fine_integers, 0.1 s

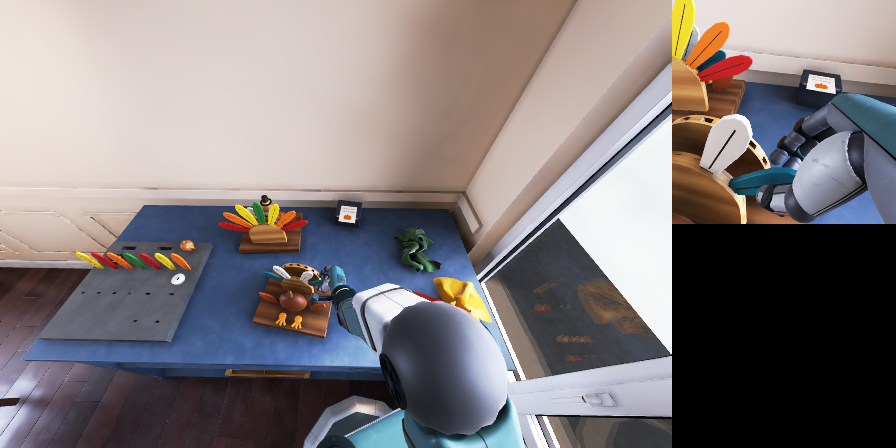R 34 579 151, -44 39 -81, 60 80 6, 22, tips 15 28 124, 21 66 126, 4 65 125. Base. Head 70 50. Camera -34 246 855, 22 60 -77, 94 -34 0
3429,57919,15067,-7859,-24216,-3375,2205,1534,2833,12422,2101,6563,12559,380,6512,12508,0,0,0,12214,8737

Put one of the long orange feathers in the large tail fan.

5244,57211,16563,-8209,-24171,-3486,2205,1472,2861,12421,2097,6576,12564,382,6521,12505,3,0,5,12213,8737
